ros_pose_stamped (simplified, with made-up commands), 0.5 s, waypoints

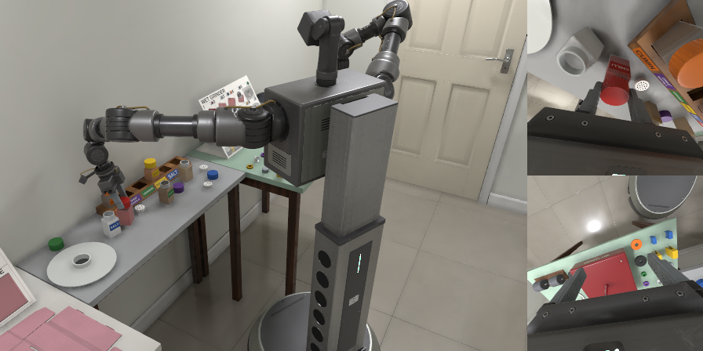R 370 -371 261, 0 1 -100, -31 95 0, 110. L 479 551 94, -16 -23 -96, 82 -58 0, 45. Base. Camera -904 927 996, 70 -51 -51, -59 -81 0
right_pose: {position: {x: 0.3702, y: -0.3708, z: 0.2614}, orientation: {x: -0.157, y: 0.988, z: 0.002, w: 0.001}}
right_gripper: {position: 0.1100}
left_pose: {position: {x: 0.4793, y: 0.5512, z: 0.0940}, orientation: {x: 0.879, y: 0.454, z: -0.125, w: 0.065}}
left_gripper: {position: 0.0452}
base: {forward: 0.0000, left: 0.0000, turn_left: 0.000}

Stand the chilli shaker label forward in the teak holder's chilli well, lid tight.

right_pose: {position: {x: 0.3708, y: -0.3691, z: 0.2621}, orientation: {x: -0.157, y: 0.988, z: 0.002, w: 0.001}}
left_pose: {position: {x: 0.5063, y: 0.5171, z: 0.1362}, orientation: {x: 0.886, y: 0.442, z: -0.126, w: 0.062}}
left_gripper: {position: 0.0332}
